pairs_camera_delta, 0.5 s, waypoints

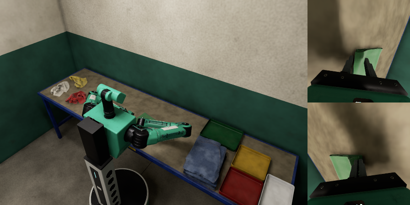R -33 271 1955, 34 47 81, -63 76 -17, 3. L -196 168 2059, 42 37 83, 58 -82 7, 36. Base. Camera 1470, 0 -78 -63

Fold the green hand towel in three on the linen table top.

R: position x=+0 y=+0 z=+0 grip=+3 | L: position x=+0 y=+11 z=+10 rotation rx=+4.1 ry=+2.8 rz=-3.4 | base forward=+0 left=+0 turn_left=+0.0
